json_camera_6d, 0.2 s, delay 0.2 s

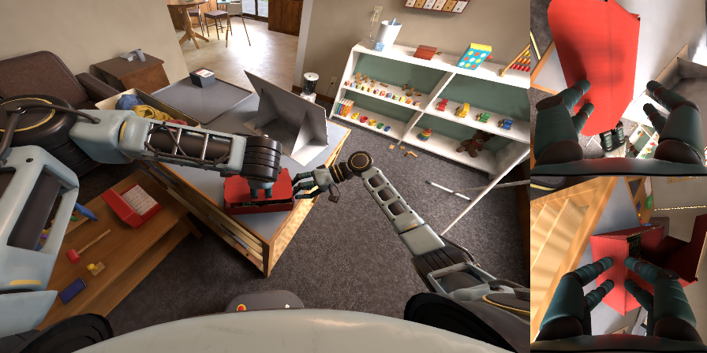R 109 49 627, -82 39 42, -57 -46 -68, 14, tips 19 -15 131, 19 15 131, -19 15 131, -19 -14 131. L -15 2 520, -3 13 99, -6 -99 13, 74, tips 18 45 131, 19 -45 132, -19 -45 131, -19 45 131. Base. Head -3 53. Camera 1417, 0 -61 -80
{"right": {"position": [0.109, 0.049, 0.627], "rotation": [0.071, 0.797, -0.600, -0.569, -0.461, -0.681], "gripper": 0.014, "thumb": [0.019, -0.015, 0.131], "index": [0.019, 0.015, 0.131], "middle": [-0.019, 0.015, 0.131], "ring": [-0.019, -0.014, 0.131]}, "left": {"position": [-0.015, 0.002, 0.520], "rotation": [-0.997, 0.059, -0.043, -0.064, -0.989, 0.131], "gripper": 0.074, "thumb": [0.018, 0.045, 0.131], "index": [0.019, -0.045, 0.132], "middle": [-0.019, -0.045, 0.131], "ring": [-0.019, 0.045, 0.131]}, "base": [0.000, 0.000, 0.000], "head": [-0.051, 0.919]}

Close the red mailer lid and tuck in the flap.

{"right": {"position": [0.109, 0.051, 0.629], "rotation": [0.072, 0.796, -0.601, -0.572, -0.461, -0.678], "gripper": 0.011, "thumb": [0.019, -0.015, 0.131], "index": [0.019, 0.012, 0.131], "middle": [-0.019, 0.011, 0.130], "ring": [-0.019, -0.014, 0.131]}, "left": {"position": [-0.015, 0.010, 0.539], "rotation": [-0.997, 0.058, -0.044, -0.063, -0.989, 0.134], "gripper": 0.073, "thumb": [0.018, 0.045, 0.131], "index": [0.019, -0.044, 0.131], "middle": [-0.019, -0.045, 0.131], "ring": [-0.019, 0.045, 0.131]}, "base": [0.000, 0.000, 0.000], "head": [-0.050, 0.919]}
